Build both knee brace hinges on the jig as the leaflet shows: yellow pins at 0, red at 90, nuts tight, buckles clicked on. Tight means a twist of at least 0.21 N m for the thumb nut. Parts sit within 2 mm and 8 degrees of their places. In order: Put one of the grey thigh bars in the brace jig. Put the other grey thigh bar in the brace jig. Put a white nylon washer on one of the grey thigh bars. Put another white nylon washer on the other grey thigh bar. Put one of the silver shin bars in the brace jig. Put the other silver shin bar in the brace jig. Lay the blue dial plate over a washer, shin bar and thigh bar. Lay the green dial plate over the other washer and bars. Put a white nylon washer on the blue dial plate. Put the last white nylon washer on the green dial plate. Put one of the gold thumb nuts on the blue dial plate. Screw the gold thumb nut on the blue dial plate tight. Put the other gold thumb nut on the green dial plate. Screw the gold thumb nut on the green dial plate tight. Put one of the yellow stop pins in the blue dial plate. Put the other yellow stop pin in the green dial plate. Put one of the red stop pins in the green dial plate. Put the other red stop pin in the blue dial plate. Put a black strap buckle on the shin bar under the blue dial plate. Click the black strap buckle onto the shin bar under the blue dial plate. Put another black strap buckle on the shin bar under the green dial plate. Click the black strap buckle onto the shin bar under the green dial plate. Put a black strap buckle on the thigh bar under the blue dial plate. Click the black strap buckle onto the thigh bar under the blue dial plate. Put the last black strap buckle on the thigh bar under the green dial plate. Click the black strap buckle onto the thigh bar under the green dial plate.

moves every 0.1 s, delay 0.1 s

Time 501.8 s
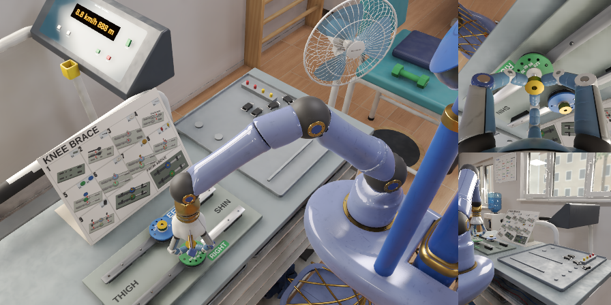C546 R475767417500600500406500535025t500479632i517510632m482510632e544668438

hold
R500500500
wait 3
R501500500
R502500500
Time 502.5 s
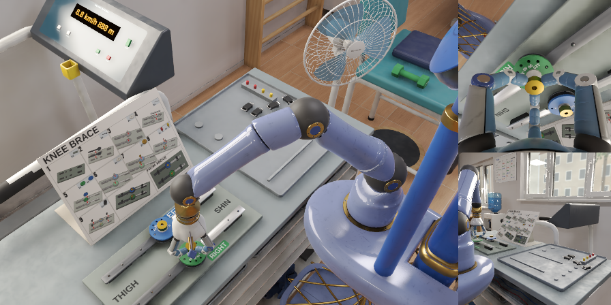C546 R475768417500600500406500535025t500479632i517510632m482510632e543669438

R502500499
R502501499
R501502499
hold
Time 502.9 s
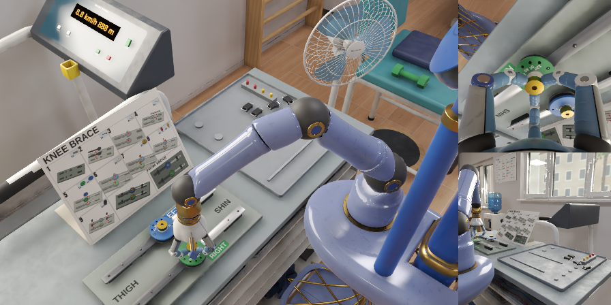C546 R476769416500600500406500535025t500479632i517510632m482510632e544668438

R500502500
R501503500
R501503500
hold
